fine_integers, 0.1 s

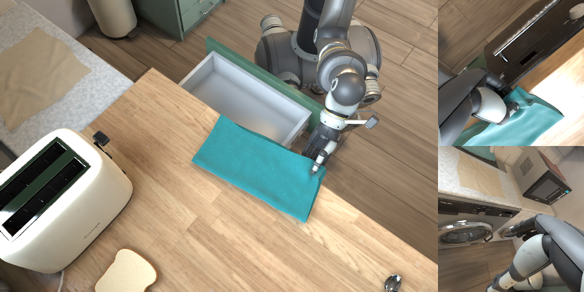R 550 23 1115, 1 0 -100, 100 0 1, 81, tips 13 -10 103, 18 89 104, 3 89 105, -11 90 102, -24 88 86. L 256 683 926, 61 77 -17, 17 8 98, 0, tips 14 -40 101, 18 -52 105, 3 -48 104, -11 -45 102, -23 -46 92. Camera 481 965 1696, -1 -43 -90, -99 9 -4
55010,2262,111479,22201,22187,70,8060,1254,-1028,10331,1775,8899,10427,331,8948,10526,-1055,8990,10218,-2367,8784,8576,25588,68341,92646,7961,20038,17380,0,1442,-3987,10084,1786,-5185,10529,344,-4784,10401,-1069,-4514,10232,-2289,-4648,9156

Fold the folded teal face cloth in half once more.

55022,2261,111467,22200,22187,72,8060,1253,-1026,10332,1776,8898,10428,330,8947,10526,-1056,8989,10218,-2368,8783,8577,25925,68192,93961,8991,19867,17938,0,1912,-7071,7780,1663,-2638,9313,411,-3753,9910,-1069,-4515,10230,-2297,-4688,9154
